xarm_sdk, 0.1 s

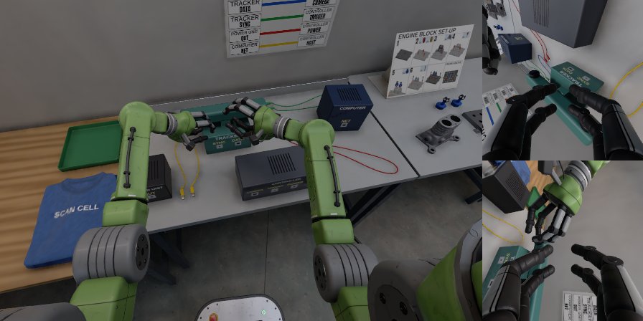R 616 -34 1174, 58 78 -22, 23 9 97, 27, tips 18 -21 146, 18 21 146, -18 21 146, -18 -21 146. L 645 55 1091, 44 -57 -70, -20 70 -69, 18, tips 18 17 146, 18 -17 147, -18 -17 147, -18 17 147. Base. Head -6 55. Camera 106 -8 1672, 57 -6 -82, -11 -99 0
right.set_servo_cartesian([616.2, -33.8, 1174.0, 102.6, -7.3, 141.6])
right.set_gripper_position(180)
right.move_thumb(18.4, -21.4, 146.3)
right.move_index(18.4, 21.2, 146.4)
right.move_middle(-18.4, 21.2, 146.4)
right.move_ring(-18.4, -21.2, 146.4)
left.set_servo_cartesian([644.8, 54.7, 1090.5, -135.2, 11.3, -153.2])
left.set_gripper_position(121)
left.move_thumb(18.4, 16.9, 146.4)
left.move_index(18.4, -17.0, 147.0)
left.move_middle(-18.4, -17.0, 147.0)
left.move_ring(-18.4, 16.5, 146.8)
base.move(0.0, 0.0, 0.0)
head.move(-6.1, 54.9)

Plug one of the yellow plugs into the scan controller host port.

right.set_servo_cartesian([586.7, -22.2, 1138.6, 110.8, -1.4, 151.0])
right.set_gripper_position(182)
right.move_index(18.4, 21.4, 146.4)
right.move_middle(-18.4, 21.4, 146.4)
right.move_ring(-18.4, -21.4, 146.5)
left.set_servo_cartesian([610.9, 62.5, 1058.1, -147.2, 8.8, -159.8])
left.set_gripper_position(126)
left.move_index(18.4, -17.2, 147.1)
left.move_middle(-18.4, -17.2, 147.1)
left.move_ring(-18.4, 16.6, 147.0)
head.move(-6.1, 54.8)
